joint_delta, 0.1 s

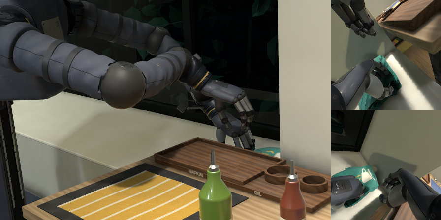R joints 72 20 -88 100 26 -82 91, 584 -3 216, 17 6 -98, 98 -10 17, 24, tips 15 27 124, 21 67 125, 4 66 125, -13 67 122, -28 69 109. L joints 64 37 -96 90 44 -27 33, 568 76 84, 10 -10 -99, -74 66 -14, 36, tips 15 -21 124, 21 -73 125, 4 -72 125, -12 -72 122, -28 -75 109. Torso joints 638. Base. Camera 646 -1367 652, -17 95 -27, 98 16 -7

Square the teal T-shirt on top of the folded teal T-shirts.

Rt500500500i500500500m500500500r500500500l500499500 L509506501512508492498501t499501500i500500500m500500500r500500500l500500500
